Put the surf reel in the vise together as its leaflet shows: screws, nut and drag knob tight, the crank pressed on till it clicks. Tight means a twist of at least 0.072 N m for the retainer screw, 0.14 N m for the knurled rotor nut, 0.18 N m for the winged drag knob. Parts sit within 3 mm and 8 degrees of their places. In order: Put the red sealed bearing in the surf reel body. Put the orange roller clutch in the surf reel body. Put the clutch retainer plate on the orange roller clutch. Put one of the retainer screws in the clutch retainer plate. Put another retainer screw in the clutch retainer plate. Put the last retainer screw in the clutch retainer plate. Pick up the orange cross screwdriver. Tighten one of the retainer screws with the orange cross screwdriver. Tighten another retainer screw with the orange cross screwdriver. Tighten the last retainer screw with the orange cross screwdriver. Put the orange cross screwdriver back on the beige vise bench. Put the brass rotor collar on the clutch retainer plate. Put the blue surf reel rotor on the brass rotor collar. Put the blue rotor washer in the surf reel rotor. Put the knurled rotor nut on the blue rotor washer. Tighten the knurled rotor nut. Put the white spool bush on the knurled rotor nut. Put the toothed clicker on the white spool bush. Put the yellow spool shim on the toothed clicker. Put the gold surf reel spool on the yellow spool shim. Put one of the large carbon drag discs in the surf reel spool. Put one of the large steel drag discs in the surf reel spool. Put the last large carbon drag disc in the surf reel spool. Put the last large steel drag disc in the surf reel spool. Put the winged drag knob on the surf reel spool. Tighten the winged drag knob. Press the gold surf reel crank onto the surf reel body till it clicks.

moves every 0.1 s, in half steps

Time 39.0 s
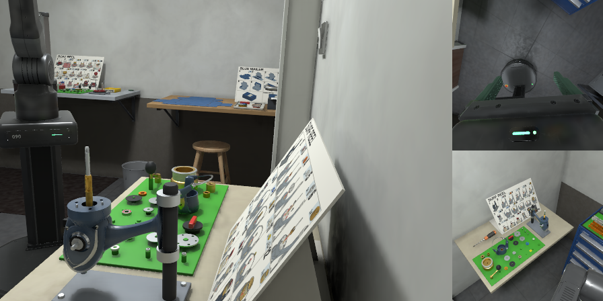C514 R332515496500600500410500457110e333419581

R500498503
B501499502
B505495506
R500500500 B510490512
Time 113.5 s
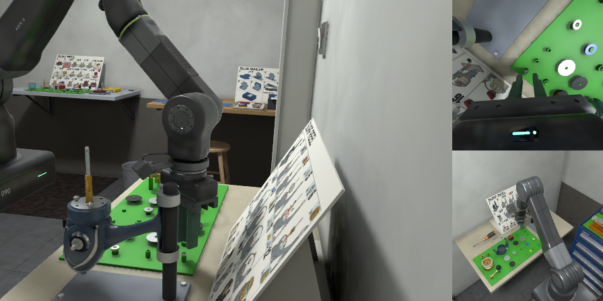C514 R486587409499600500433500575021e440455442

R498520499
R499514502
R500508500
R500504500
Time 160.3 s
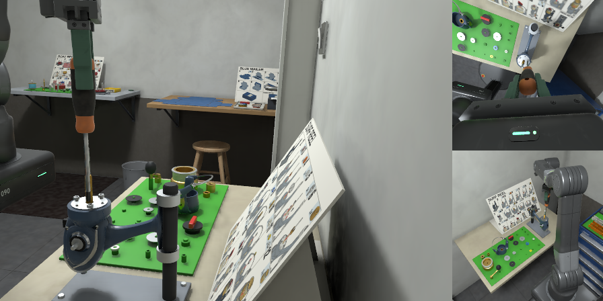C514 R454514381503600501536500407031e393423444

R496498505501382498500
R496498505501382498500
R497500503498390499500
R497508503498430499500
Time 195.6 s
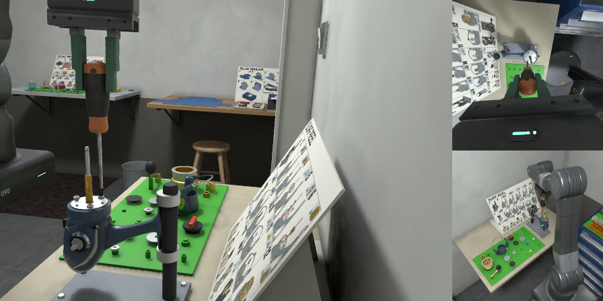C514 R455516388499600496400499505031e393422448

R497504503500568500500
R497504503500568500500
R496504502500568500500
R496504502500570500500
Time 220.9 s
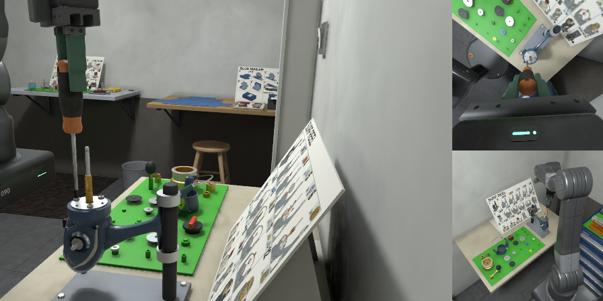C514 R448516386503600500552499414031e388421448

R501504498501618498500
R498504499501616498500
R498504499501616498500
R498504499501618498500
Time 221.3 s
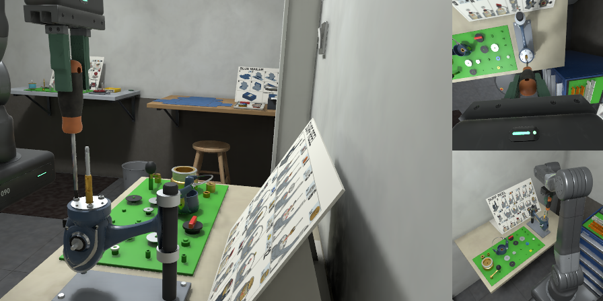C514 R448516385502600497468498405031e388421448

R498504499501618498500
R497504500501618498500
R496504499501618498500
R496504499500616497500
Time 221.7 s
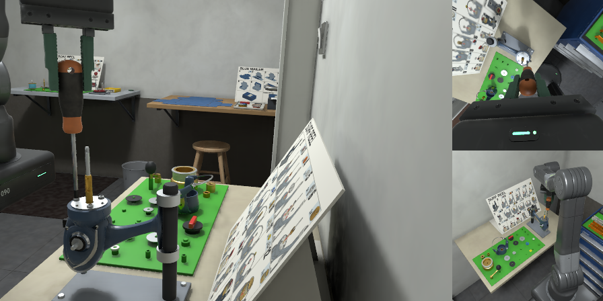C514 R447516385499600497407498463031e389421448

R496504499500616497500
R496506502498618499500
R497506503498618499500
R497506503498618499500
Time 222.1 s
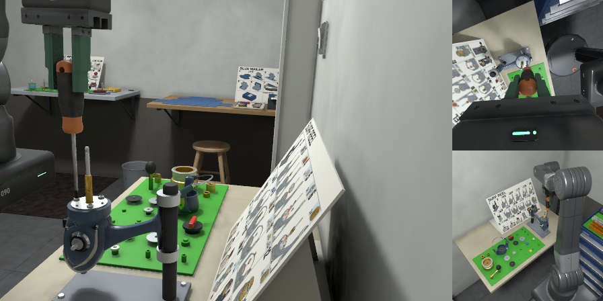C514 R446516385497600498412498547031e389421448

R497506503498618499500
R497506503498616499500
R497508503498616499500
R499508504498618499500
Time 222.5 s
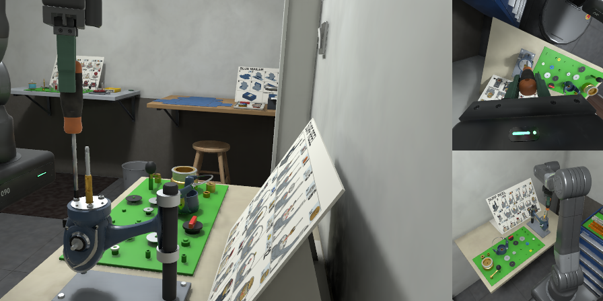C514 R446516386496600501478498598031e390421447

R499506504498604499500
R499498502500534500500
R498490499500458500500
R500488497498412499500
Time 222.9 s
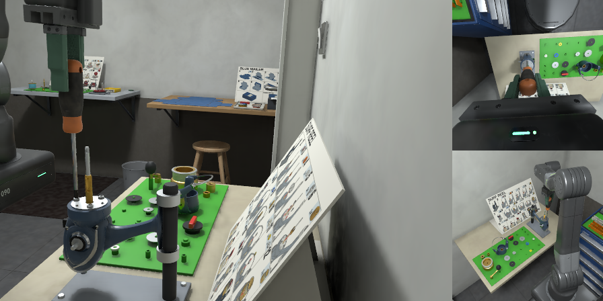C514 R446516386497600502504498600031e389421447

R501492498498392499500
R501496498499384502500
R501496498499382502500
R501498498500382500500
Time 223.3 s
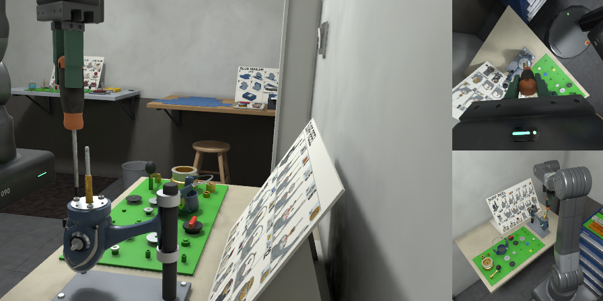C514 R446515385497600498428499569031e389421448

R500498500501382498500
R502498501500382500500
R503498503500382500500
R503500503500382500500
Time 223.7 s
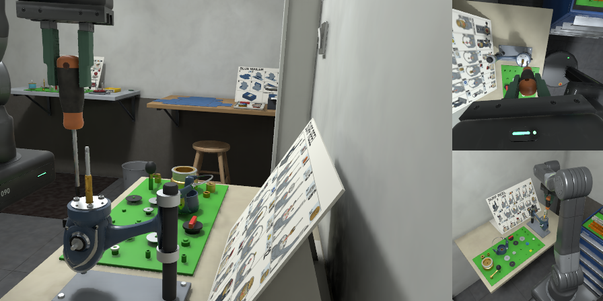C514 R447515385499600497401499487031e388421449

R502498501500382500500
R500498503500382500500
R500498506500382500500
R499498507500382500500
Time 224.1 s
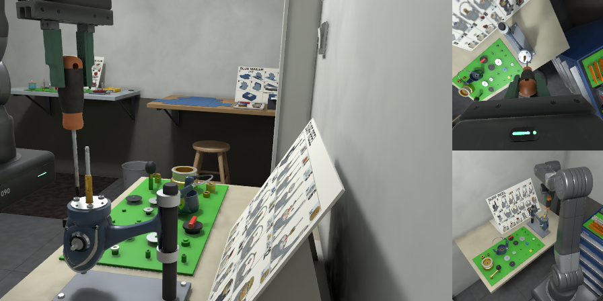C514 R448515385502600498448499415031e388421449

R499498507500382500500
R500498506500382500500
R499498504500382500500
R498498506498382499500
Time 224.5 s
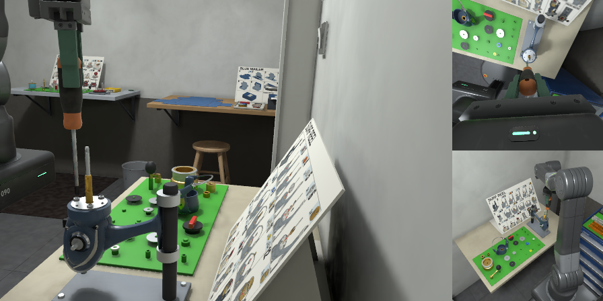C514 R448515386503600501533500406031e388421448

R496498505498382499500
R496498505500382500500
R496500505500390500500
R497508503500430500500
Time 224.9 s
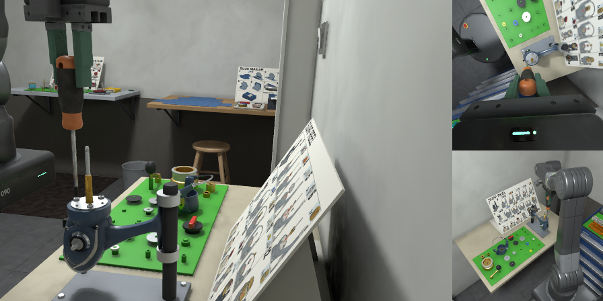C514 R447515387502600503593499464031e388421448

R499514502500482500500
R502512501500546500500
R502506501500594500500
R502506501500614500500
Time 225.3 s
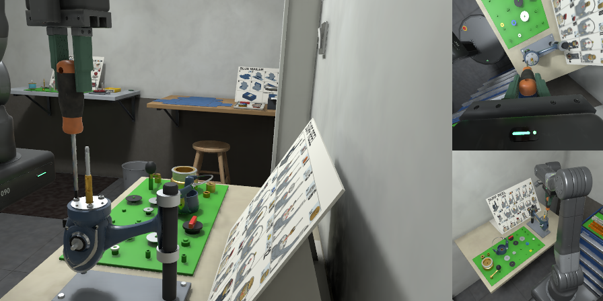C514 R448516387502600502582499443031e389421448

R500506500500618500500
R501506498501620498500
R500506497501620498500
R500506497501620498500
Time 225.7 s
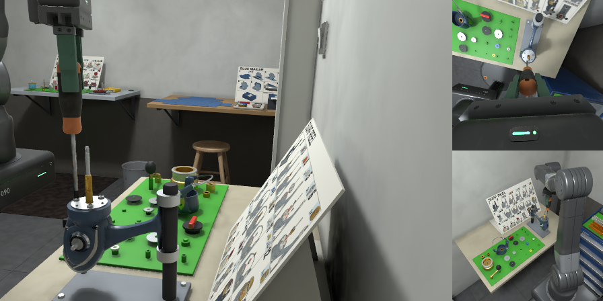C514 R448516386503600499508498400031e388421448

R498504499501620498500
R497504497501620498500
R497504497501612498500
R498504499501570498500
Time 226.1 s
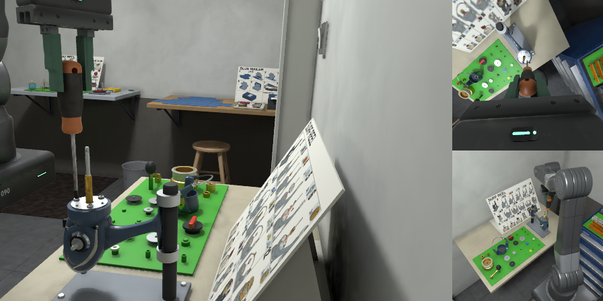C514 R447516385501600497429499429031e388421448

R500504500500526500500
hold
hold
R499504502498530499500
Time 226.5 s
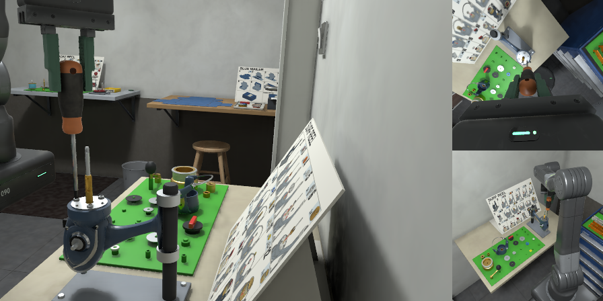C514 R448516385500600497422498437031e389421448

R497504500498558499500
R497504500500568500500
R497504500500570500500
R499504502500570500500
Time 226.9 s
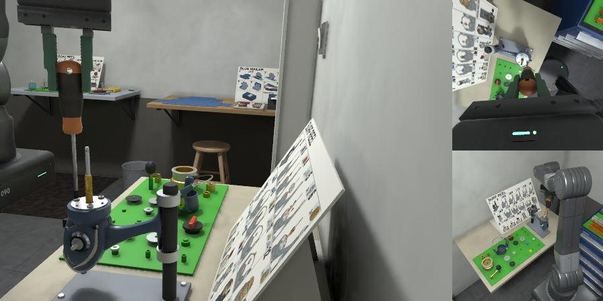C514 R447516384499600497402498479031e389421448

R499504502498568499500
R497504503500568497500
R496504502500570497500
R497504503501570498500
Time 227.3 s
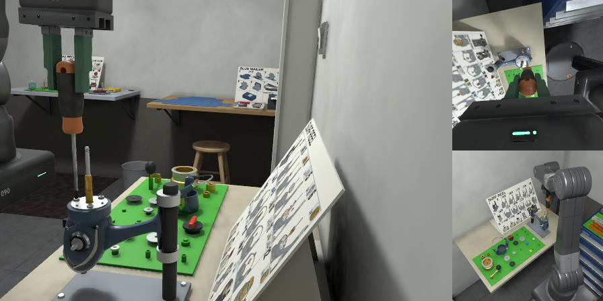C514 R446516385498600497404498529031e389421448

R499504502500570500500
R497504503500570500500
R497504503498570499500
R497504503498568499500
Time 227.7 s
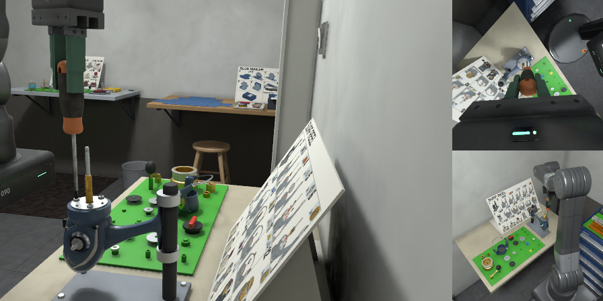C514 R446516385496600499431498572031e389421448

R497504503498568499500
R499504504500570500500
R500504503500570500500
R500504503500570500500
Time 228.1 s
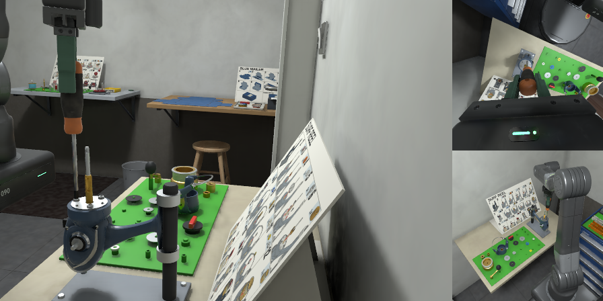C514 R446516386496600501474498597031e390421447

R499506504498570499500
R499506504498570499500
R500506503500564497500
R500498500500478500500
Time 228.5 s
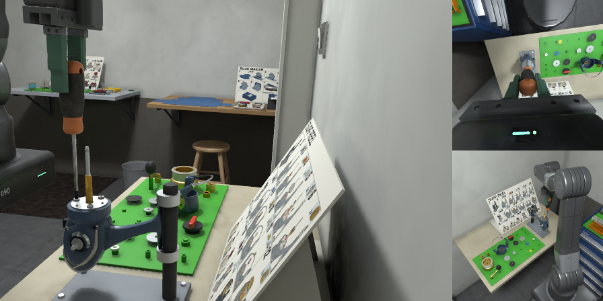C514 R446516386497600502523499597031e389421447

hold
hold
hold
hold
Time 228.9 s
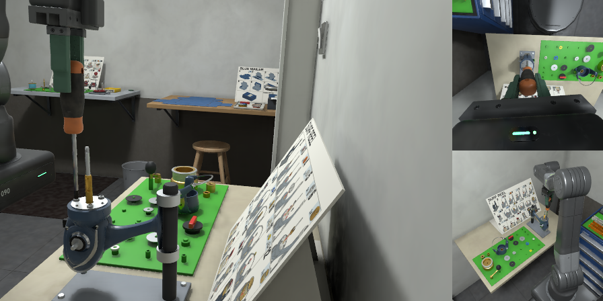C514 R446516386496600501503499600031e390421447

R499504502500514497500
R497508503500530497500
R497508503500538497500
R500508503500536500500
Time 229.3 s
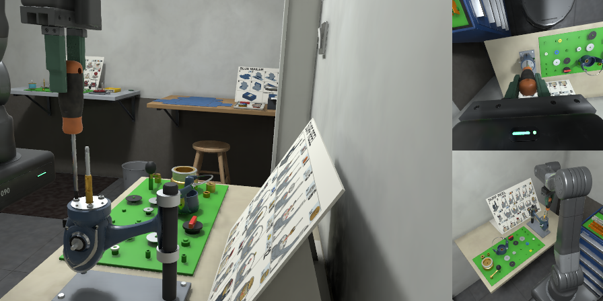C514 R445516386498600502523499597031e389421447

R502508501500522500500
hold
hold
R499496502500476500500
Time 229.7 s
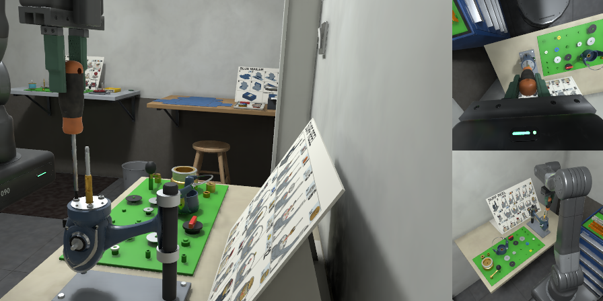C514 R446516386498600502527499596031e389421447

R497486503500452500500
R487474510500456497500
R479470516503466497500
R493480523504448495500
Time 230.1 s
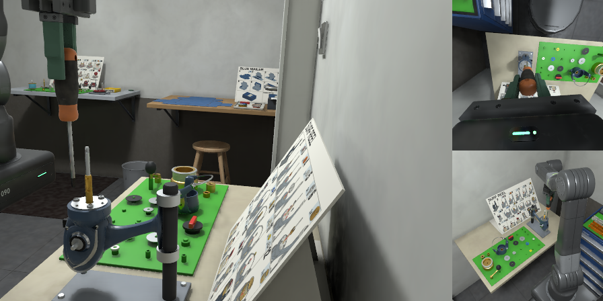C514 R443512388499600503494497600031e386420450

R519498530506418492500
R539508541509402489500
R546510547510400488500
R557514554509400487500
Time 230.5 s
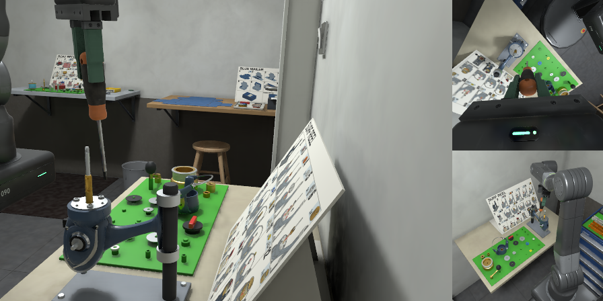C514 R452513397502600509429495570031e387420451

R564518560506400484500
R570522565506400481500
R572526572506398481500
R573530578507398480500
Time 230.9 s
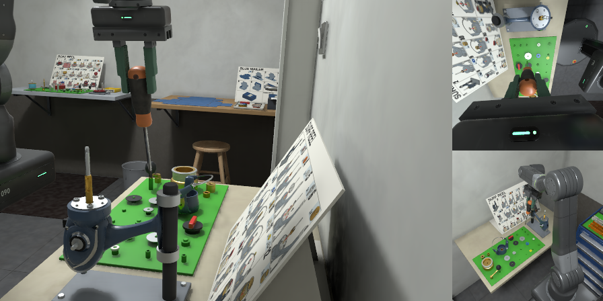C514 R468519411505598517400505501031e395422451

R573532584505400478500
R577534582504402474500
R579536580505402473500
R579534580503402471500
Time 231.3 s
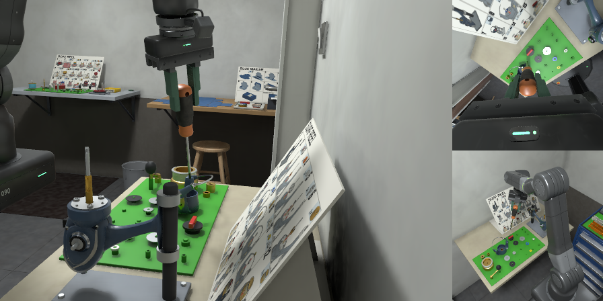C514 R485527429508596525428523434031e406427453

R575532582503402471500
R575534582503402469500
R574538579503402466500
R574538579503404463500
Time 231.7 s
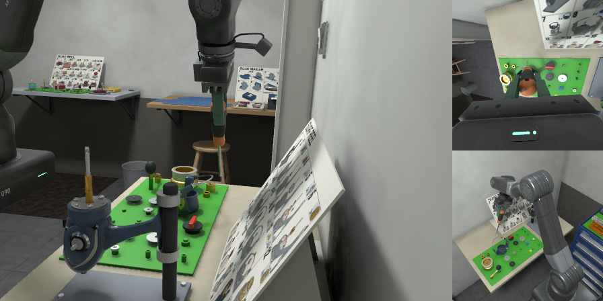C514 R502535447509594533498533406031e419433457

R574534576503406463500
R568532571504406461500
R560534565503406460500
R551532554502406457500
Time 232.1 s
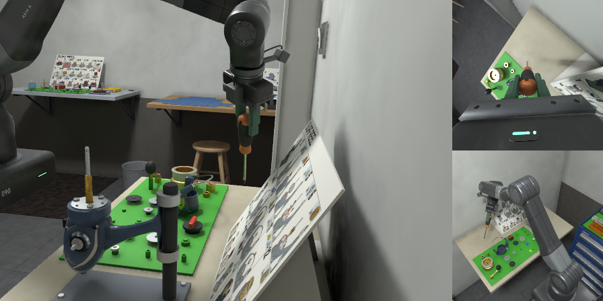C514 R515542460509591541561527425031e432443460

R544530548504408456500
R536532547505414457500
R529536549504426461500
R521542552502456476500
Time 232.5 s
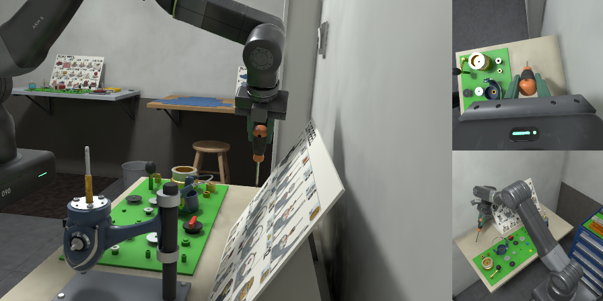C514 R524551473508587549599501483031e441451463

R511546552501484490500
R502546531
R496544502
R495536475494500500500
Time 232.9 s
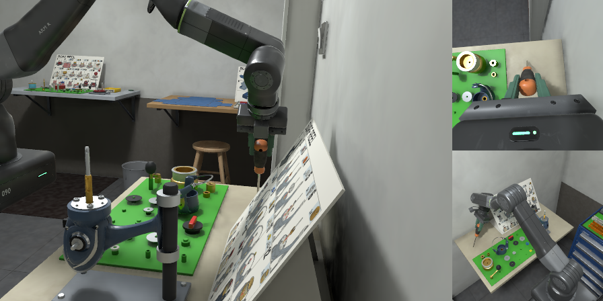C514 R525560477508586550599499486031e445456465

R494536461487500502500
R494542455479502503500
R492542457476502503500
R493540459476500503500
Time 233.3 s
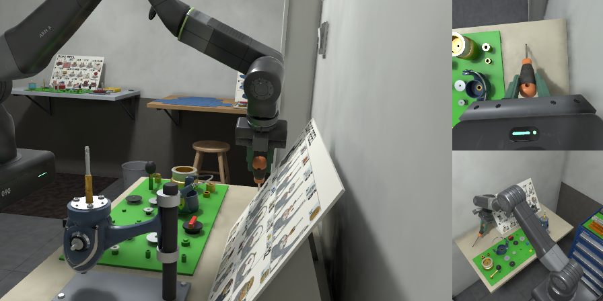C514 R524568468506592539599499486032e447459464

R493542462476500503500
R493544465476500503500
R490544468479500503500
R491546471479500503500
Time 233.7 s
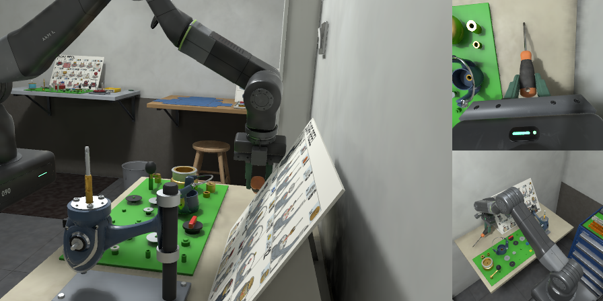C514 R523578461504597526599499486032e449463465

R492548472476500503500
R494548476476500503500
R494550479476500503500
R496550483476500503500
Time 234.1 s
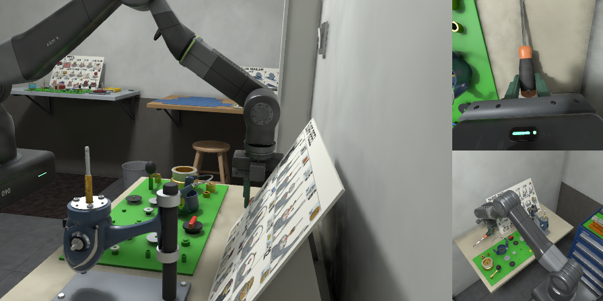C514 R522588456502599511599499486032e453468467

R496548486478500505500
R498534490482500503500
R497518495489500501500
R495508496
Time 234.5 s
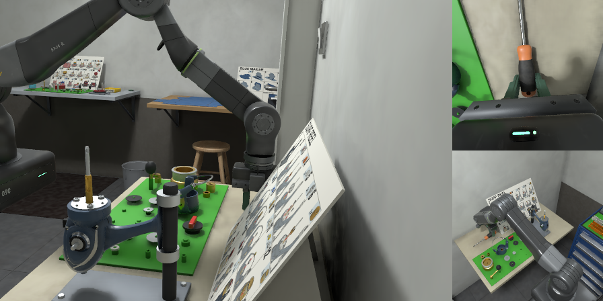C514 R522594455501600502599499486031e456472469

R495506496494500500500
hold
hold
hold
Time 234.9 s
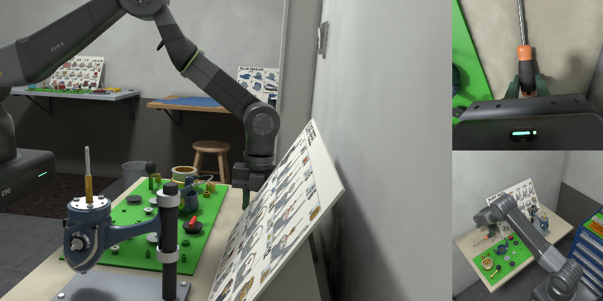C514 R522594455501600501599499486031e456473470

R498498499500500500500
hold
hold
hold
R497498500500500500515
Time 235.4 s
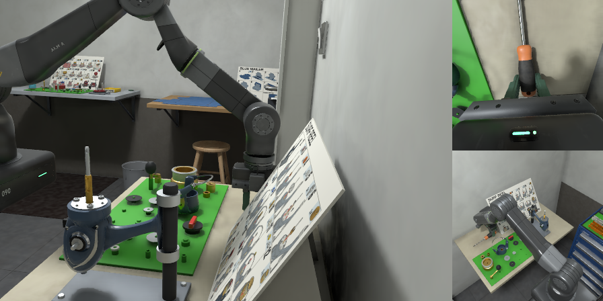C514 R522594455501600501599499486031e455472470

R497498500500500500510
hold
hold
R500498500
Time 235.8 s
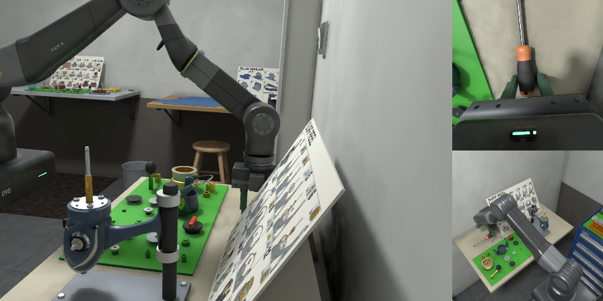C514 R522594455501600501599499486041e455472470

hold
hold
R496484499499500502500
R494464500
R487440515497500500500
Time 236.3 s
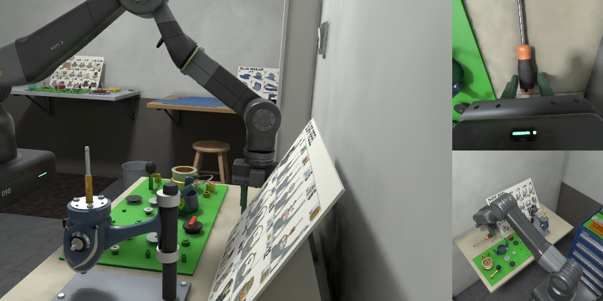C514 R522591455500600501599500486041e454470470

R474420533
R459414552
R444424565
R436434575
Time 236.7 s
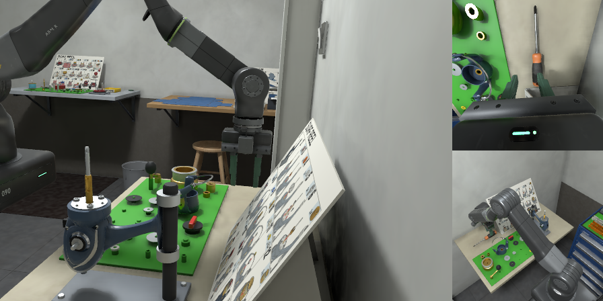C514 R514574465501600499599499486041e444455476

R435442576502500501490
R430470579
R426504584
R436540572500500500500
